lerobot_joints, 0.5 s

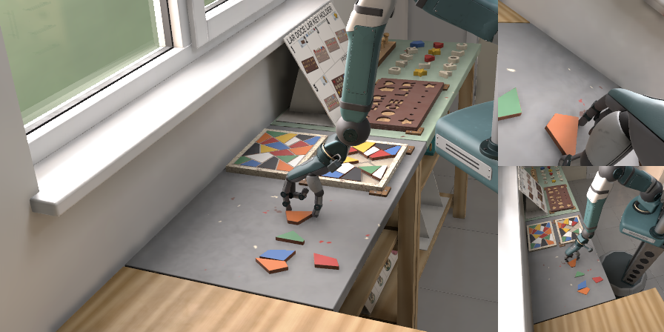R joints -53 52 120 -30 14, 342 410 15, -10 11 -99, 74 67 0, 34, tips 15 13 124, 15 81 125, 6 44 75. Torso joints 661. Base. Camera -1030 974 866, 85 -28 -44, -34 -94 -8
{"j1.pos": -52.9, "j2.pos": 51.9, "j3.pos": 120.0, "j4.pos": -29.8, "j5.pos": 13.9, "grip.pos": 35, "thumb_x.pos": 15.2, "thumb_y.pos": 13.5, "thumb_z.pos": 124.1, "index_x.pos": 15.4, "index_y.pos": 80.8, "index_z.pos": 125.1, "middle_x.pos": 6.2, "middle_y.pos": 43.5, "middle_z.pos": 74.8, "t1.pos": 661.5, "forward.pos": 0.0, "left.pos": 0.0, "turn_left.pos": 0.0}

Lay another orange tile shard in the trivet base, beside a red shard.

{"j1.pos": -54.3, "j2.pos": 52.0, "j3.pos": 116.9, "j4.pos": -26.1, "j5.pos": -3.1, "grip.pos": 35, "thumb_x.pos": 15.3, "thumb_y.pos": 13.2, "thumb_z.pos": 123.6, "index_x.pos": 15.4, "index_y.pos": 80.4, "index_z.pos": 124.8, "middle_x.pos": 6.2, "middle_y.pos": 43.5, "middle_z.pos": 75.1, "t1.pos": 661.5, "forward.pos": 0.1, "left.pos": 0.0, "turn_left.pos": 0.0}
